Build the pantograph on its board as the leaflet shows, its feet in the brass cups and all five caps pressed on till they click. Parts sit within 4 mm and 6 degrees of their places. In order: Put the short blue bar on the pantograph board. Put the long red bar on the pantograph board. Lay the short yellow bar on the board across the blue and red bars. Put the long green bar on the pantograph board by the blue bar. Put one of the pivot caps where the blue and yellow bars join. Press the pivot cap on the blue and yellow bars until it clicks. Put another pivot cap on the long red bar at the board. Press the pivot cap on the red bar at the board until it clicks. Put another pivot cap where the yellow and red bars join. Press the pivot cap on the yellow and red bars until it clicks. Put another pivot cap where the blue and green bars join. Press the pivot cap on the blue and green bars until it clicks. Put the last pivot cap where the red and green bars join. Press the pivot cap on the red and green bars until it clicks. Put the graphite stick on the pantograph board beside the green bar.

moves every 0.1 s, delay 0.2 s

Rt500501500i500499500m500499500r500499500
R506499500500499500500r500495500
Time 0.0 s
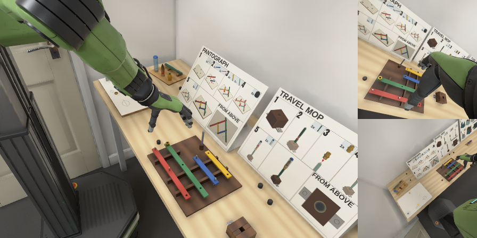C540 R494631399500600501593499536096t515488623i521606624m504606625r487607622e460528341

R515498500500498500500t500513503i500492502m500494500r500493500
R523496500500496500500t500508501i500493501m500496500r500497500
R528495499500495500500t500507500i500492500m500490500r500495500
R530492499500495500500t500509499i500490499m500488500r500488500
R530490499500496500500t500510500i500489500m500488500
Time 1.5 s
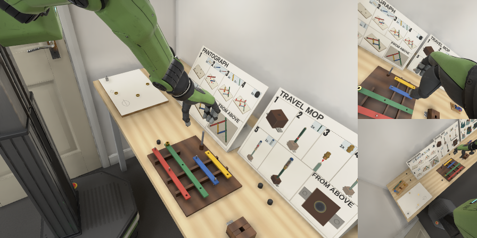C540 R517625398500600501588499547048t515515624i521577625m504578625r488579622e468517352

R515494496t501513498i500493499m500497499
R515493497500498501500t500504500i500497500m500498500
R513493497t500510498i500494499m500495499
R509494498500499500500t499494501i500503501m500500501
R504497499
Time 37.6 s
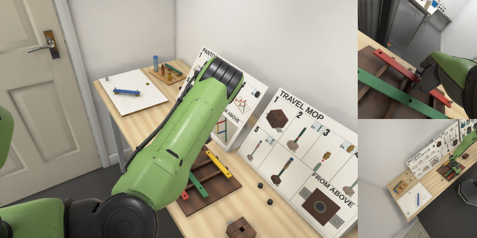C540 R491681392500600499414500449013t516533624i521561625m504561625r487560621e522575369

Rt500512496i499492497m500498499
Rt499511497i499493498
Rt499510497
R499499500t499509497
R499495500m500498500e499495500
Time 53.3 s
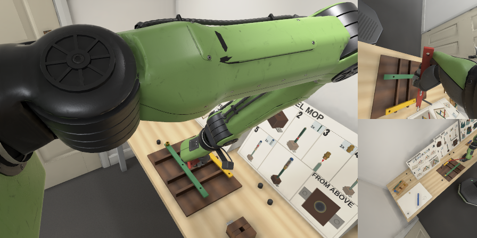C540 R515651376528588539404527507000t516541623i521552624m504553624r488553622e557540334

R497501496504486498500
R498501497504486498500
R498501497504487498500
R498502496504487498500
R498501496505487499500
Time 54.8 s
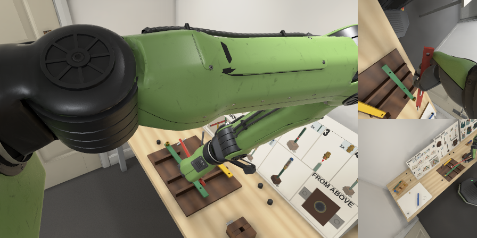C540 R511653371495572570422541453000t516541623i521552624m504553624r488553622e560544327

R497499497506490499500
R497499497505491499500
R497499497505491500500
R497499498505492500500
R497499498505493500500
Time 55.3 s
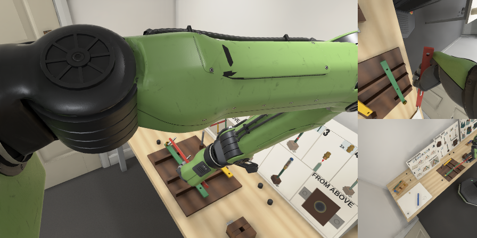C540 R509652370483564575431547444000t516541623i521552624m504553624r488553622e560545325

R498499499503495500500
hold
hold
hold
R500502500
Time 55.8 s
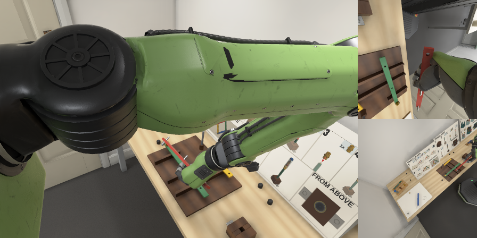C540 R508652369476560576437550441000t516541623i521552624m504553624r488553622e561546324

R500508499e500508500
R500515499e500515500
R499522500e500520499
R499528501e500523498
R499529501e500523498
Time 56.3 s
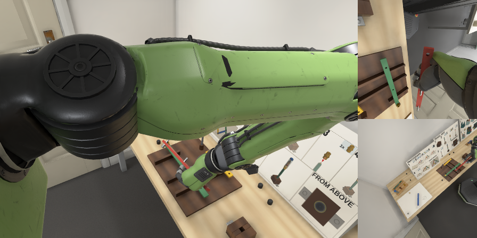C540 R508656369476560576437550441000t516541623i521552624m504553624r488553622e561551324

R499528501e500522499
R498526502e500522500
R498527502e500522500
R498526502e500522500
R498523502e500522501
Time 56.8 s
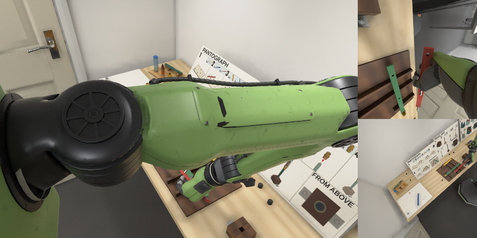C540 R509669368476560576437550441000t516541623i521552624m504553624r488553622e561564323

R498515501e499516502
hold
R499500500
hold
hold
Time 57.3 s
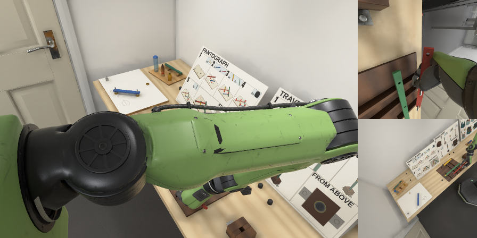C540 R508677369476560576437550441000t516541623i521552624m504553624r488553622e560571324

hold
R500502500
R500507500e500507500
R500513500e500513500
R500514500e500515500
R500510500
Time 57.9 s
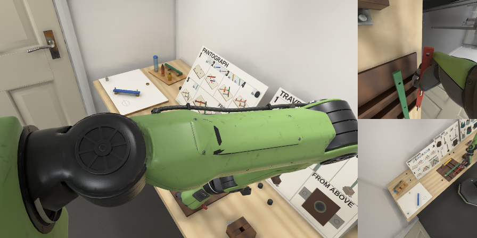C540 R508679369476560576437550441000t516541623i521552624m504553624r488553622e560573324

hold
hold
hold
hold
hold
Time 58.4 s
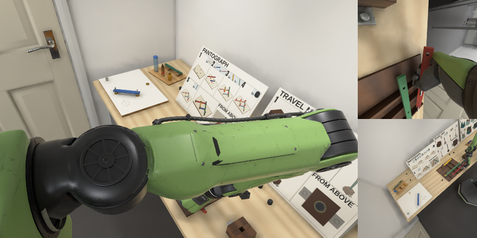C540 R508682369476560576437550441000t516541623i521552624m504553624r488553622e560576324

R499500499500500501500t500503499
R499499499500499503500t499499500i500502500m500503500r500503500
R499498499500498504500t499491501i500510501m500510501r500508500
R499498500500497504500t499493501i500507501m500507501r500507500
R498497500500497504500t500487501i500513501m500512501r500508500
R498497500500497504500t500490500i500510500m500509500r500509500
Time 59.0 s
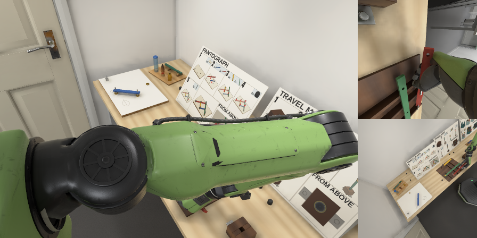C540 R508681369472559576436547439007t515536624i521558625m504559625r488558622e561576323

R499498500t500492500r500508500
hold
R499500500500500501500
hold
R500500500
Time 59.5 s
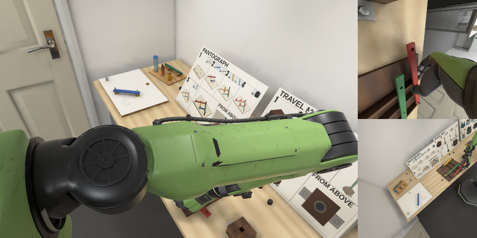C540 R507680369467558575436544437030t515524624i521569625m504569625r488569622e561576323

Rt500496500i500505500m500505500r500505500
R499498499500499502500t500495500
R498496499500498504500t500496500
R497495499500497505500t500495500i500504500m500504500r500505500
R497494499499496505500i500504500m500504500
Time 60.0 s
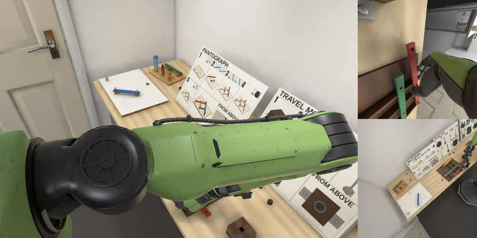C540 R506680368464557574435542436038t515520624i521573625m504574625r488574622e561577323

R496493499499496506500t500495500i500505500m500505500r500505500
R495492498499496507500
R494491497499496508500
R493490497499496507500t501500500i499500500m500499500r499500500
R497493502496498504500i500499500m500499500r500499500
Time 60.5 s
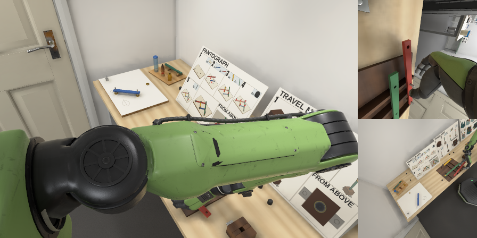C540 R504676367453553570435533431050t515515624i521579625m504579625r488580622e561576323

R503495507493500501500t500501500i500499500
R507497510491502499500
R508497510490502499500t500501500r500499500
R507496510490502498500i500499500m500499500
R506496510491502498500m499500500
